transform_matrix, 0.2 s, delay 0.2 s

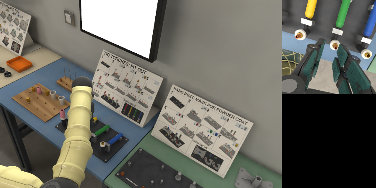R 559 -414 149, 1 0 -100, 0 -100 0, 27. Base. Camera 21 -1010 1026, 66 39 -64, 57 -81 10
matrix: 1.000 0.003 0.006 0.559 0.003 -1.000 0.005 -0.414 0.006 -0.005 -1.000 0.149; gripper: 0.027
base: 0.000 0.000 0.000

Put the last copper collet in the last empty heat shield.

matrix: 1.000 0.003 0.002 0.604 0.003 -1.000 0.004 -0.346 0.002 -0.004 -1.000 0.159
base: 0.000 0.000 -0.001
